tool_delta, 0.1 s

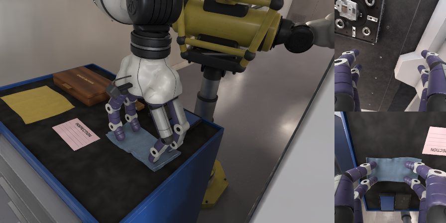R -20 392 465, 0 100 0, -79 0 61, 92, tips 30 -57 234, 29 61 234, -29 60 234, -29 -60 235. L 902 283 401, 0 100 0, -91 0 41, 202, tips 29 117 235, 29 -117 234, -29 -117 234, -29 117 234. Camera 417, 6 54 84, 99 -10 0

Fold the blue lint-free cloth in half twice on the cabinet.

R500499500500500500490t500507500i500491499m500491499r500510499 L500500500
